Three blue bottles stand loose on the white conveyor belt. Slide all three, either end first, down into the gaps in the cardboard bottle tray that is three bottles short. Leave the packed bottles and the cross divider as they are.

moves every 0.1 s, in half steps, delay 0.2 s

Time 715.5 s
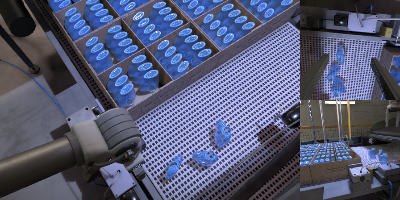C565 R485659285500600500443500582080e415574243

hold
R513506505500490498500
R535514511501474494500
R556528517500452488500
R571538523500428480500
R575546524497412475500
R573550522493406474494
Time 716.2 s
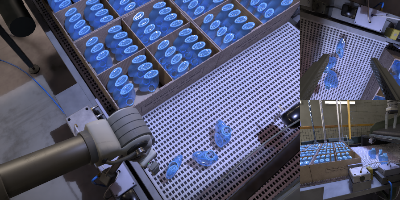C565 R497666289510599502414508551080e421578245

R565552520489404471500
R559552521485404471496
R553552522479406470500
R551552520476408467495
R550554517472408466500
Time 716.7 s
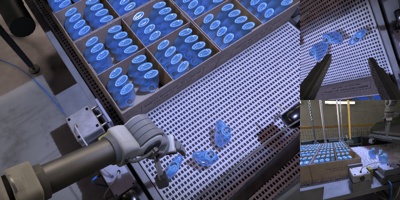C565 R513679292529595506408530473070e431584245

R550556514467410467495
R552558516464414467500
R554560514462416464496
R556568515458418464500
R556572515456426465500
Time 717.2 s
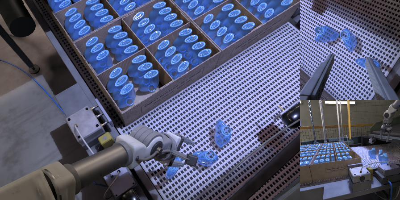C565 R528694295551586510471528408056e439593249

R550564515462442473500
R541548512473460481500
R526528503486478487500
hold
R502500500
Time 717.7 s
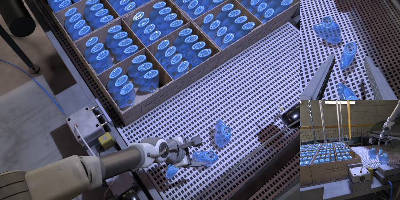C565 R540709298563577513521499402056e443605259

hold
R502500500
R508510501500504500500
R517524505500512500500
R527538509500520500500
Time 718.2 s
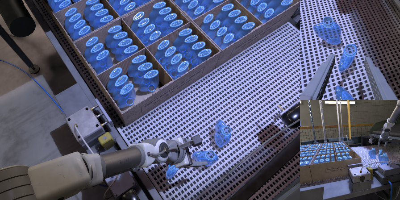C565 R541710298563577512519500402056e444607260

R535546509500526500500
R535548507500522500500
R530540504
R524528500
R518520499500502500500
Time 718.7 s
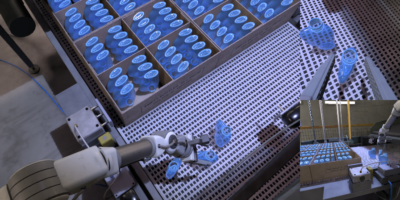C565 R549721300564577502503499400056e449622265

R512514500
R508508500
R504504501
hold
hold
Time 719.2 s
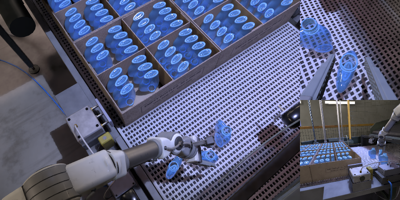C565 R552724300564577501503499400056e452627264

R500500500500500500468
hold
R502502500
hold
R500502500
hold
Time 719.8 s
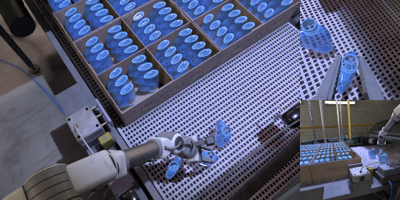C565 R552724300564577501502499400030e452628264

R500502500500498500493
hold
R500502500500500500504
hold
hold
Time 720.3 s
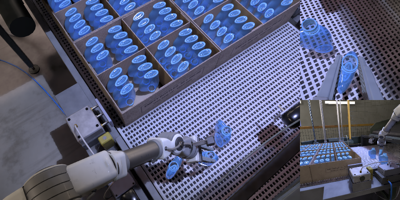C565 R552724300564577501503499400030e452628264

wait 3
R493480507
R485456515
R474422532500498498500
R461408548500494500500
R445404563500488500500
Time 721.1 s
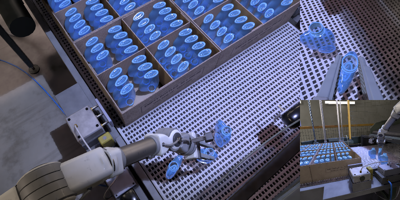C565 R548712305565576502504499400030e449620265

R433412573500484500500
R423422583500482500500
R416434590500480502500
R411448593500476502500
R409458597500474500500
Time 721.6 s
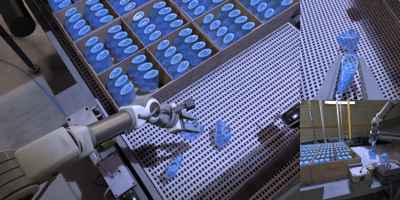C565 R529691327563577513521499402030e437603267

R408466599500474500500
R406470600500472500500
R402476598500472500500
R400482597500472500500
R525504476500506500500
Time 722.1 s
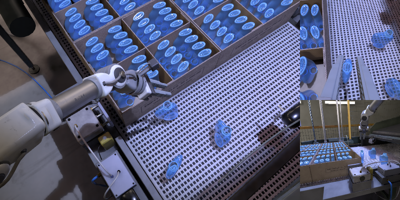C565 R507683351559576527542499409024e427597272

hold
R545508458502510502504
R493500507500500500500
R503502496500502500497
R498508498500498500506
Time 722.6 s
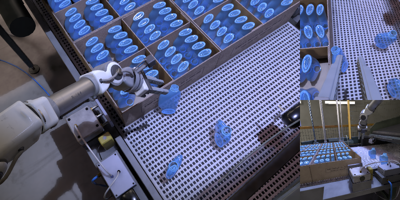C565 R510684348559576525540499408028e428598271

R490528490498494498500
R485550481497490493521
R481566480496482491500
R481572480494478489500
R483568483494478489511
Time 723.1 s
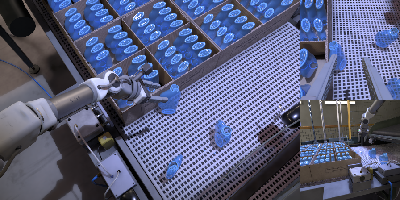C565 R507693345560575528547496412049e425597274

R486550489495484493500e449520556
R492536490497490495500e490514519
R496532491497492495500e531508486
R497530495499490494500e548508472
R496528499499490494500e548510472
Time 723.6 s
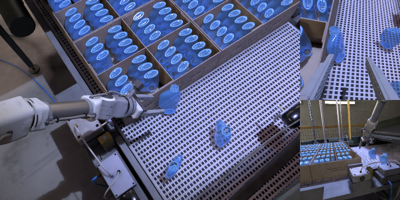C565 R504707342561572534558488420060e420601282

R494530497499490496500e541514477
R494540499497488493500e545524478
R497570504498486491500e560552483
R502592511498486491500e562574495
R509588518499490496500
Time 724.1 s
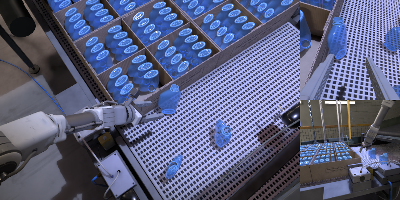C565 R503718342561569539566483427060e433608276

R512570521
R515552519
R512536514
R507516507
hold
